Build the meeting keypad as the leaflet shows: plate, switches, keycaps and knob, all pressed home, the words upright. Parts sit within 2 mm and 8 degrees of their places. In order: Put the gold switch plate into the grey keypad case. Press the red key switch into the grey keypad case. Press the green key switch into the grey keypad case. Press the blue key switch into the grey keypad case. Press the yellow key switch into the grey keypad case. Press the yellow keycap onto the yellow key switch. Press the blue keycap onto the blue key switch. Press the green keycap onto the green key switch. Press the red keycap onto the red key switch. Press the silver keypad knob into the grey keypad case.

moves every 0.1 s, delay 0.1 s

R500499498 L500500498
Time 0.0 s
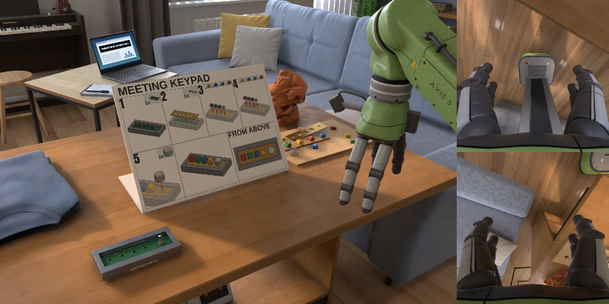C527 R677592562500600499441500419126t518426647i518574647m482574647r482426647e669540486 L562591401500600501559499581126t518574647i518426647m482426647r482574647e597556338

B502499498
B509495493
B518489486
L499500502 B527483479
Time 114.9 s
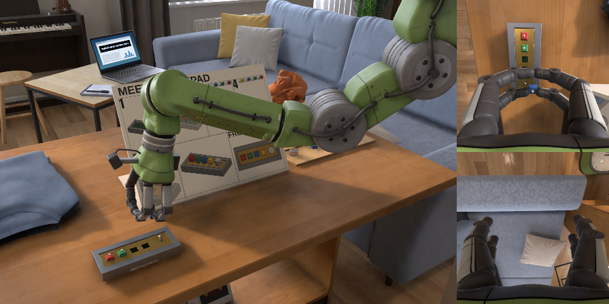C527 R734592618500600499415499447126t518426647i518574647m482574647r482426647e699540550 L457624417477597488450498586000t518507630i518495630m482487631r482512631e547575427

L482521478
L489521484
L493515490
L497508495
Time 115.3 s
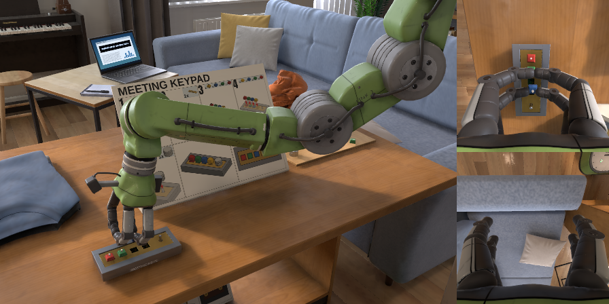C527 R734592617500600499415499447126t518426647i518574647m482574647r482426647e699540550 L451632410477597488450498586000t518507630i518495630m482487631r482512631e542575425

hold
L500500499
hold
hold
hold
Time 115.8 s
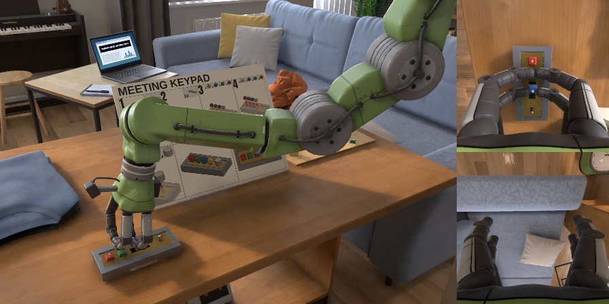C527 R734592618500600499415500447126t518426647i518574647m482574647r482426647e699540550 L451633410476596488450498586000t518507630i518495630m482487631r482512631e542575425

hold
L500501499
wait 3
L500501499
L500503499
L500504498501499499500
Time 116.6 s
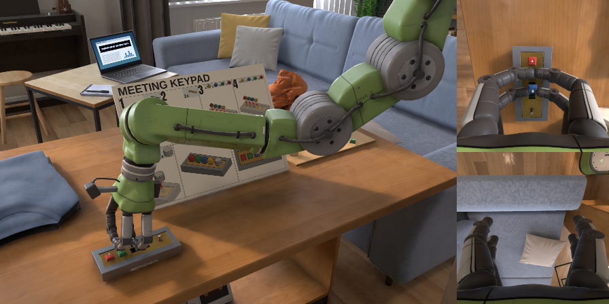C527 R734592618500600499415499447126t518426647i518574647m482574647r482426647e699540550 L451633410476596488450498586000t518507630i518495630m482487631r482512631e542575425

L500504498
L500504498501499499500
L500503499
L500501499500500499500
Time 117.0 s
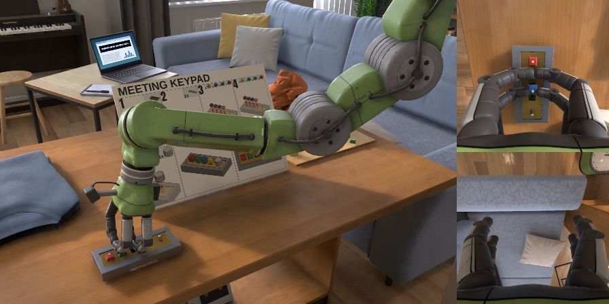C527 R734592618500600499415499447126t518426647i518574647m482574647r482426647e699540550 L451635410477597489448498586000t518507630i518495630m482487631r482512631e541575425

hold
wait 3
Lt500496498i500507496m500510495r500490495
L499500498t500495497i500508495m500511494r500489494
hold
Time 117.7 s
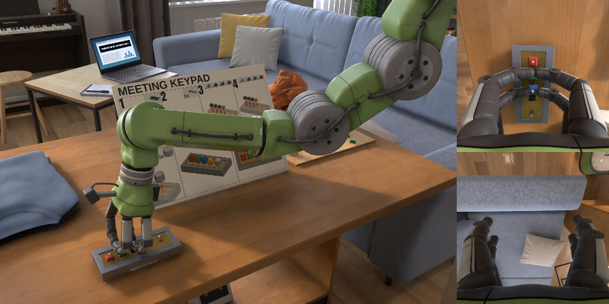C527 R734592618500600499415499447126t518426647i518574647m482574647r482426647e699540550 L451635410478597489449499586000t518507630i518496629m482487631r482512631e541575425

Li500508495
L500501499
hold
L500501499
L499501498
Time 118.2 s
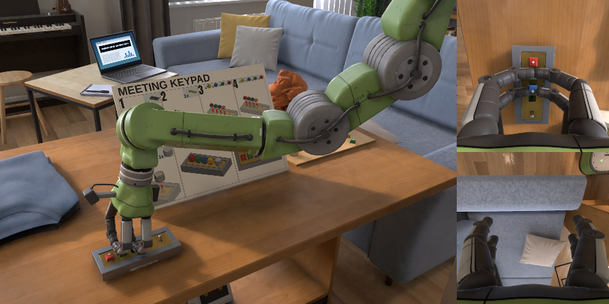C527 R734592618500600499415499447126t518426647i518574647m482574647r482426647e699540550 L451635410478597489449499586000t518507630i518496629m482487631r482513631e541575425

L499502498
L499503499
hold
L500503499
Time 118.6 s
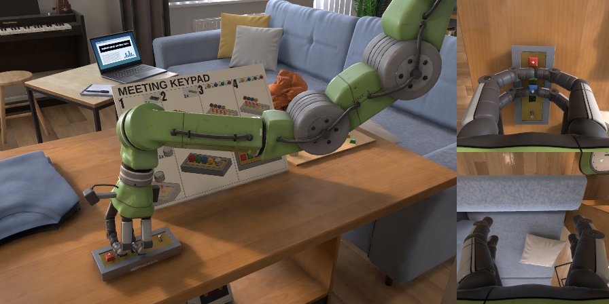C527 R734592618500600499415499447126t518426647i518574647m482574647r482426647e699540550 L451636410478597489449498586000t518507630i518496629m482487631r482513631e541575425

L500503498
L500504498
L499505499
hold
L499505499
Lm500512494
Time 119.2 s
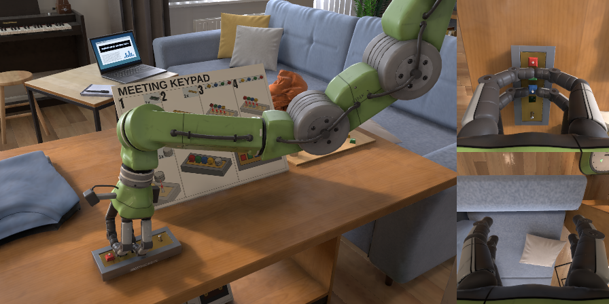C527 R734592618500600499415499447126t518426647i518574647m482574647r482426647e699540550 L451636410478597489449498586000t518507630i518496629m482487630r482512631e541575425

L500506498
L500507498
L500507498
L501507498
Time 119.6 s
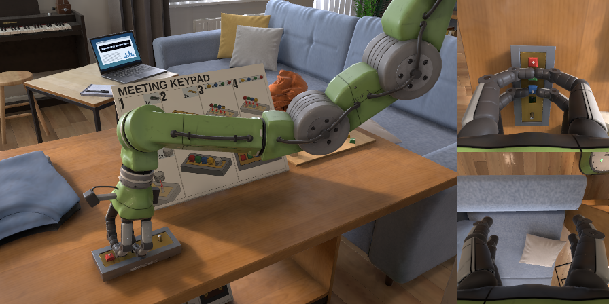C527 R734592618500600499415499447126t518426647i518574647m482574647r482426647e699540550 L451636410478597489449498586000t518507630i518496629m482487630r482513630e541575424

L501508498
L501508499
L501509499
L501509499
